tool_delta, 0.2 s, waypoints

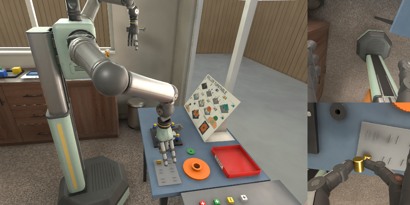R 64 624 653, 0 100 -1, 39 -1 -92, 13, tips 0 -16 145, 23 86 142, 0 15 146, -23 88 140. L -138 280 1366, 0 100 0, 34 0 -94, 126, tips 0 76 145, 23 -74 147, 0 -74 147, -23 -74 147. Base. Camera 696, 2 48 88, 100 -4 0

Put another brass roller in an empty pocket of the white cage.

R517453488501499488487t500507497i500503498m500490496r500497502 L500500500500500500500 B500500500
